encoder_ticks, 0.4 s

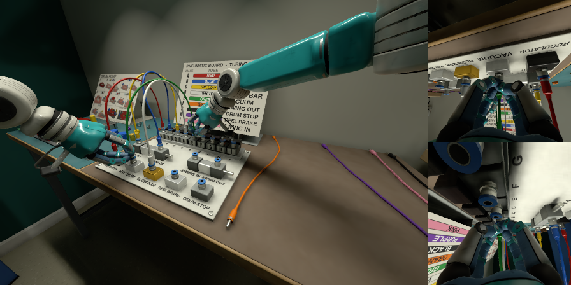R joints 84 11 -88 40 107 -34 -63, 645 62 71, 39 54 -75, -28 84 47, 0, tips 0 0 119, 6 0 122, 0 14 121, -12 0 121. L joints 40 65 -52 111 62 -43 -34, 499 236 58, 50 -45 -74, 10 88 -46, 0, tips 0 -1 119, 7 0 123, 0 -14 122, -12 0 121. Torso joints 487. Base. Head 0 25. Camera 164 -1 252, 91 0 -42, 0 -100 0
2999,2174,1049,2506,3271,1665,1332,0,0,0,119,6,0,122,0,14,121,-12,0,121,2503,2788,1458,3314,2754,1559,1663,0,0,-1,119,7,0,123,0,-14,122,-12,0,121,487,0,0,2048,2047,2333

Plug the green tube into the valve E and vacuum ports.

2998,2160,1054,2483,3276,1640,1320,0,0,21,99,-31,0,83,0,-22,89,23,0,89,2511,2784,1451,3309,2768,1542,1660,0,0,-23,98,-32,0,82,0,23,88,23,0,89,485,0,0,2048,2047,2333
